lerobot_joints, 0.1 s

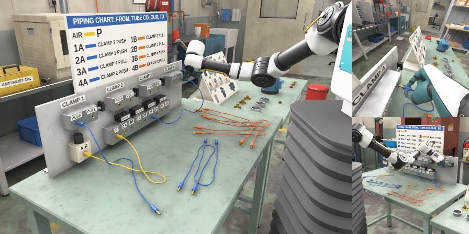R joints 25 46 68 -2 -84 116, 437 -716 181, 41 -26 -87, -55 -84 0, 1, tips 17 36 124, 16 57 125, 7 45 63, -10 43 56, -22 42 51. Torso joints 389. Base. Camera 486 638 528, 0 -92 -38, -100 0 1
{"j1.pos": 25.0, "j2.pos": 46.4, "j3.pos": 67.7, "j4.pos": -2.0, "j5.pos": -84.4, "j6.pos": 116.0, "grip.pos": 1, "thumb_x.pos": 17.1, "thumb_y.pos": 35.7, "thumb_z.pos": 124.0, "index_x.pos": 16.4, "index_y.pos": 57.4, "index_z.pos": 125.2, "middle_x.pos": 6.8, "middle_y.pos": 45.1, "middle_z.pos": 62.7, "ring_x.pos": -10.4, "ring_y.pos": 42.7, "ring_z.pos": 56.1, "little_x.pos": -21.9, "little_y.pos": 42.2, "little_z.pos": 50.9, "t1.pos": 389.4, "forward.pos": 0.0, "left.pos": 0.0, "turn_left.pos": 0.0}

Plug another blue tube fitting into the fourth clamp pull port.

{"j1.pos": 25.1, "j2.pos": 46.4, "j3.pos": 67.6, "j4.pos": -2.0, "j5.pos": -84.4, "j6.pos": 116.0, "grip.pos": 0, "thumb_x.pos": 16.7, "thumb_y.pos": 45.9, "thumb_z.pos": 120.9, "index_x.pos": 17.3, "index_y.pos": 47.5, "index_z.pos": 122.0, "middle_x.pos": 6.8, "middle_y.pos": 44.6, "middle_z.pos": 63.0, "ring_x.pos": -10.6, "ring_y.pos": 43.0, "ring_z.pos": 56.1, "little_x.pos": -21.5, "little_y.pos": 42.2, "little_z.pos": 50.7, "t1.pos": 389.4, "forward.pos": 0.0, "left.pos": 0.1, "turn_left.pos": 0.0}
